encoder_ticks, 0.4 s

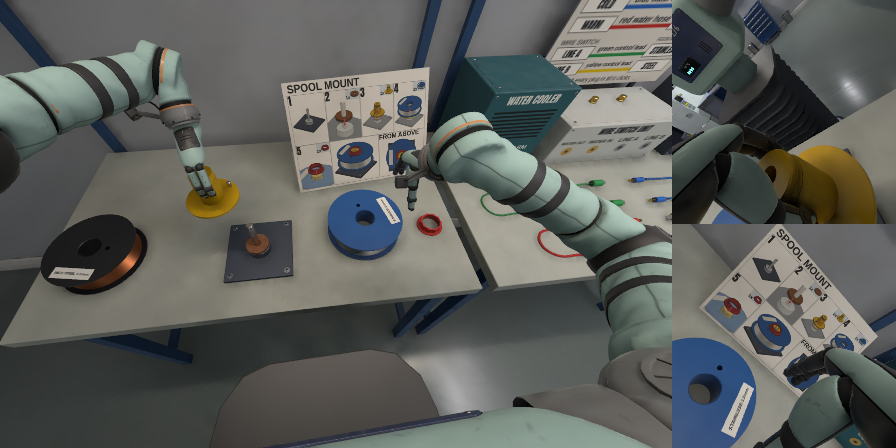R joints 42 55 -30 127 79 -115 96, 462 -207 213, 0 0 -100, 100 0 0, 81, tips 13 -10 103, 18 89 104, 3 90 105. L joints 94 42 -94 52 -94 130 0, 519 201 217, 0 1 -100, 94 33 0, 42, tips 12 -10 105, 20 -65 105, 5 -65 105. Torso joints 276. Base. Camera 117 -11 613, 56 -9 -82, -14 -99 1
2528,2672,1703,3497,2944,745,3139,81,13,-10,103,18,89,104,3,90,105,3112,2521,981,2640,980,3527,2044,42,12,-10,105,20,-65,105,5,-65,105,276,0,0,2048

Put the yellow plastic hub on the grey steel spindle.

2528,2672,1702,3497,2944,744,3139,81,13,-10,103,18,89,104,3,90,105,2983,2649,1204,2896,1095,3216,2673,28,14,-30,101,19,-54,103,5,-56,103,276,0,0,2048
